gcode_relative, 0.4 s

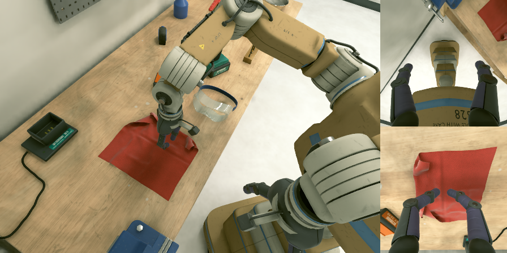R 444 -321 87, -1 -1 -100, 77 64 -1, 14, tips 0 -15 146, 0 15 146. L 347 5 277, 0 0 -100, 0 -100 0, 126, tips 0 75 146, 0 -74 147. Camera 536 38 709, -22 -52 -82, -96 27 9

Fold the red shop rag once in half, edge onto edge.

T1 G91 G1 X-11.6 Y38.7 Z-41.9 A-0.5 B0.1 C-3.9 S0.9
T1 M100 (thumb) 0.0 -0.8 1.0
T1 M100 (index) 0.0 2.7 1.9
T2 G91 G1 X-0.1 Y0.3 Z0.0
